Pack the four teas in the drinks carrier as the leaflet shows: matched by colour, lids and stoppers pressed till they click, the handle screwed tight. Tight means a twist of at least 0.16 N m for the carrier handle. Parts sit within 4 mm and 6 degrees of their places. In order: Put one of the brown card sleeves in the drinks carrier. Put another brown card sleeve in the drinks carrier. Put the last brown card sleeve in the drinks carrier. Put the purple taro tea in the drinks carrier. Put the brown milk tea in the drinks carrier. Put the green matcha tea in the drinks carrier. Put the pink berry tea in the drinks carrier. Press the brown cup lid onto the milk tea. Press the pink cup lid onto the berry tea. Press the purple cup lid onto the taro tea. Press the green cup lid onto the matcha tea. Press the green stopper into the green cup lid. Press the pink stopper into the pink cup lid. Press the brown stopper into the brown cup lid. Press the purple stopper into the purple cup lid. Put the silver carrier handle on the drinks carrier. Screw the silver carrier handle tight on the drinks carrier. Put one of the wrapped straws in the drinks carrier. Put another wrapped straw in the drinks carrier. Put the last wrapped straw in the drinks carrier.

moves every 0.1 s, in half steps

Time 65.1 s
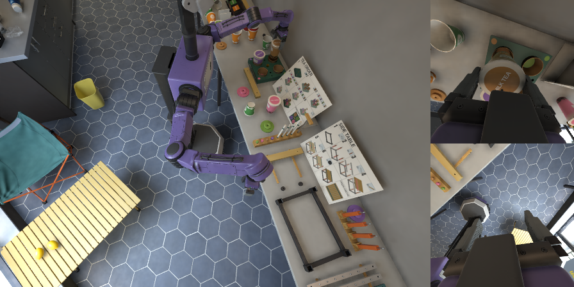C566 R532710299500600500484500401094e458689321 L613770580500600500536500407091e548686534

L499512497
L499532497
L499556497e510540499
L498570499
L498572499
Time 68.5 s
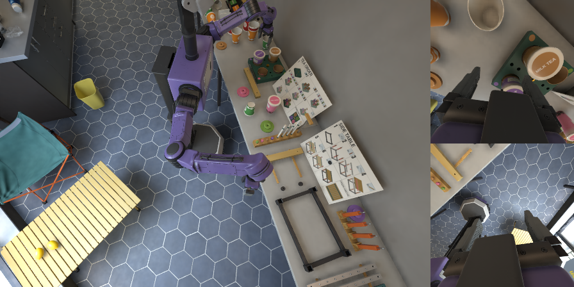C566 R532710299500600500484500401094e458689321 L588774597505600504564499424094e545677535

L376504583506454494500e476470530
L376504583506454497500
L378504584506454497500
R500500500 L377506586506454497500
L377506586506454497500
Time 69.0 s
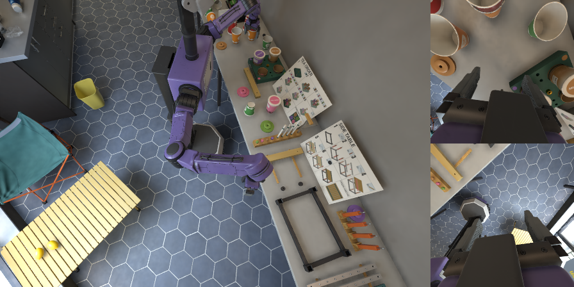C566 R532710299500600500484500401094e458689321 L563775614507599510585500447094e540672542

L375506585508454498500e473498547
L375504585508454498500e476504546
L375504585508454498500e475510548
L375504585508454498500
L375504585508454498500
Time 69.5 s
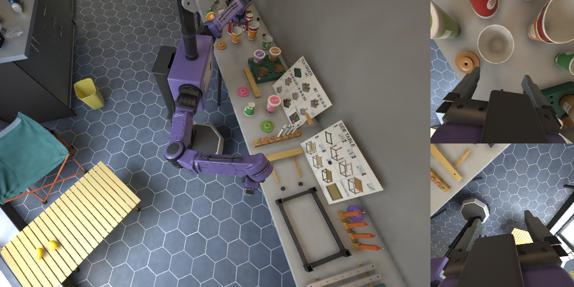C566 R532710298500600500484500401094e458689321 L541776629505599516596500474094e534673553

L375504585510454499500
L375504585509454501500
L373504584509454501500
L376504583509456501500e464538555
L381506579509458501500
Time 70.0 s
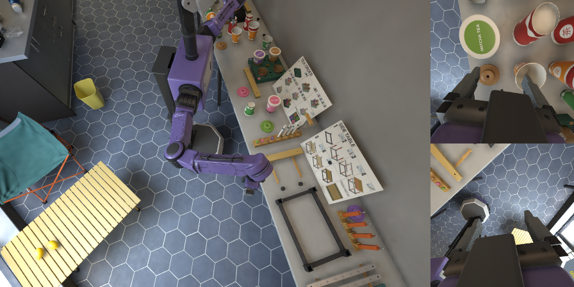C566 R532710299500600500484500401094e458689321 L517777646499598522600500505094e526677564

L399508567508464502500
L422510552506472501500
L453508530
L475504516
L490500506502496501500
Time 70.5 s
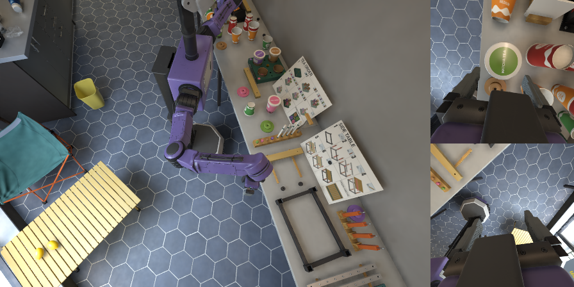C566 R532710299500600500484500401094e458689321 L502778656495597525597500523094e521683571

hold
hold
hold
L503516499
L503532499
L502550501
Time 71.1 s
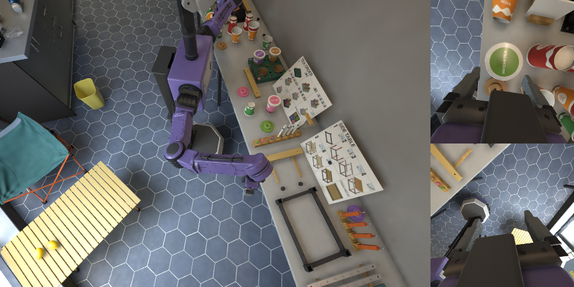C566 R532710299500600500484500401094e458689321 L502780656494597525597500524094e521685572

L501558505
L497552517
L496536528
L492520534
L492508534
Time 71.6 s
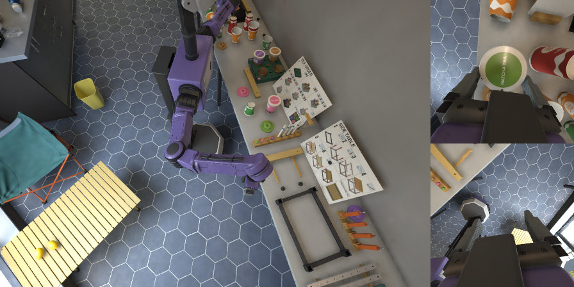C566 R532710299500600500484500401094e458689321 L501789660494597525597500523094e517691576

L492502526
L496500516
hold
hold
L500500500
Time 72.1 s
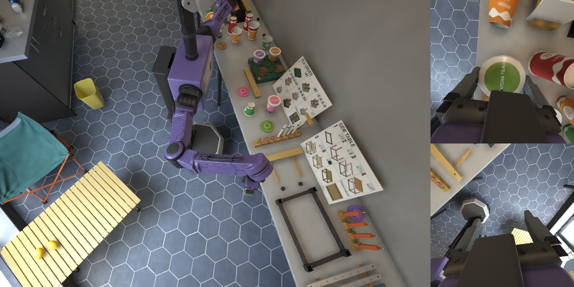C566 R532710299500600500484500401094e458689321 L500789663494597525597500524094e515694578

L500500500500500500489
hold
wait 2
L500496500
L500482500500500500490
L500466500
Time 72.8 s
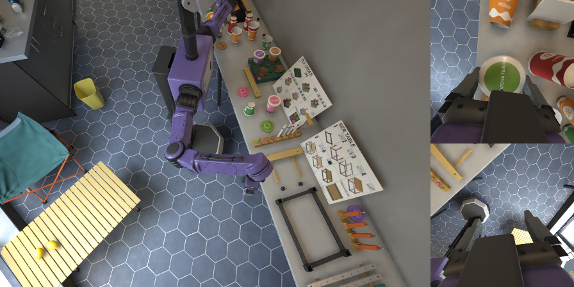C566 R532710299500600500484500401094e458689321 L500789663494597525597500524091e515694578

L500450500
L501444498
L499454497
hold
hold
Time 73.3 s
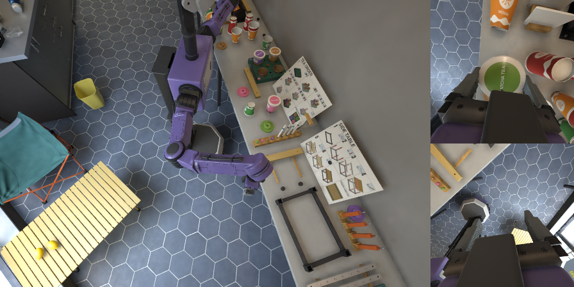C566 R532710299500600500484500401094e458689321 L500781663494597525597500524091e516689576

hold
L500494500
hold
L502490497
L509478489
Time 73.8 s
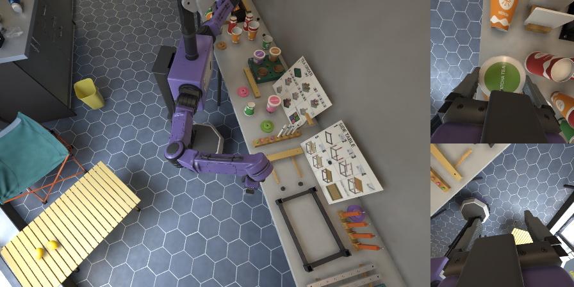C566 R532710299500600500484500401094e458689321 L500780663494597525597500524091e516689576

L519462479502502501500
L536434465502504501500e542454459
L548408452500506500500e552440442
L561390443500506500500e552428429
L566386434500506500500e551426419
